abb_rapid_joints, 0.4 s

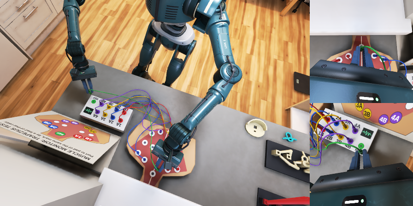R joints 80 33 -94 81 83 -45 -4, 607 -89 894, 38 42 -82, 78 -62 5, 10. L joints 80 44 -84 54 72 -50 16, 703 415 928, 58 7 -81, 5 -100 -5, 10. Torso joints 393. Base. Camera 747 370 1632, -36 -18 -92, -58 81 6
T_ROB_R: MoveAbsJ [80.3,33.3,-93.7,80.7,82.8,-45.2,-3.7], vmax, fine, tool0;
T_ROB_R: g_MoveTo 10.3;
T_ROB_L: MoveAbsJ [79.6,44.1,-84.1,53.7,72.5,-50.2,16.4], vmax, fine, tool0;
T_ROB_L: g_MoveTo 10.2;
Set_torso [392.5];
Set_base [0.0,0.0,0.0];

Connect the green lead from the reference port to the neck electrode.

T_ROB_R: MoveAbsJ [76.9,31.1,-92.0,77.1,82.1,-39.3,-2.1], vmax, fine, tool0;
T_ROB_R: g_MoveTo 0.0;
T_ROB_L: MoveAbsJ [73.7,38.7,-82.4,44.6,71.4,-40.2,17.9], vmax, fine, tool0;
T_ROB_L: g_MoveTo 0.4;
Set_base [-0.1,-0.1,0.0];
